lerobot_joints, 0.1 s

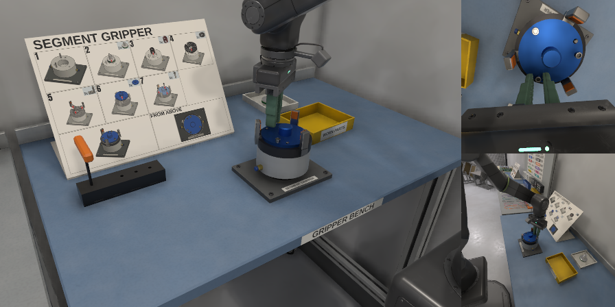R joints -21 30 90 0 60 170, 514 106 118, 0 0 -100, -52 85 0, 15. Torso joints 438. Base. Camera -38 579 459, 72 -48 -51, -55 -84 1
{"j1.pos": -21.2, "j2.pos": 30.1, "j3.pos": 89.9, "j4.pos": 0.1, "j5.pos": 59.6, "j6.pos": 169.8, "grip.pos": 14, "t1.pos": 438.3, "forward.pos": 0.0, "left.pos": 0.0, "turn_left.pos": 0.0}

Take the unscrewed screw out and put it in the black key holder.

{"j1.pos": -21.2, "j2.pos": 30.2, "j3.pos": 89.9, "j4.pos": 0.1, "j5.pos": 59.6, "j6.pos": 169.8, "grip.pos": 0, "t1.pos": 438.3, "forward.pos": -0.2, "left.pos": -0.2, "turn_left.pos": 0.0}
